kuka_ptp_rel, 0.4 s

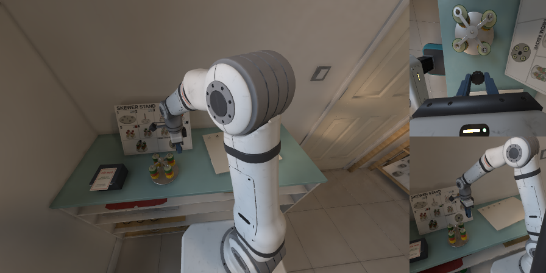R joints -30 15 111 0 54 -70, 460 229 171, 0 0 -100, 98 18 0, 30. Torso joints 455. Base. Camera 5 143 671, 72 -6 -69, -9 -100 0

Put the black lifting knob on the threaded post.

PTP_REL {A1 -8.67, A2 2.81, A3 -6.07, A4 -0.33, A5 3.05, A6 6.96}
GRIP(0.1)
